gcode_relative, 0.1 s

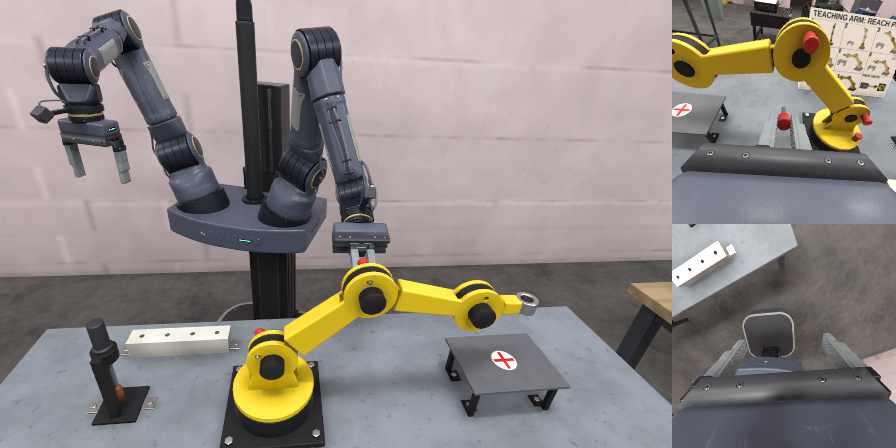R 381 -172 309, 0 0 -100, 0 -100 0, 110. L 454 452 203, 85 29 -43, 33 -94 3, 17. Base. Camera 1002 503 593, -87 -18 -45, -23 97 5

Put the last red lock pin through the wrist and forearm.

T2 G91 G1 X-6.5 Y22.6 Z3.9 A0.9 B-2.9 C0.2 S0.4
